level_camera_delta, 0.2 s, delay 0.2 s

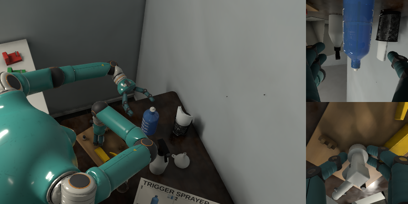R -63 1588 882, 0 100 0, -13 0 -99, 33, tips 0 -25 145, 12 25 147, -12 25 146. L 115 1501 1015, 64 21 -74, 76 0 65, 113, tips 0 66 145, 12 -65 147, -12 -65 147. Base. Camera 2300, 9 82 57, 99 -11 0

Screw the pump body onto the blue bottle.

R500500500500500500481t500505499i500497500m500494500 L500500500500500500499t500500500i500499500m500501500 B500500500
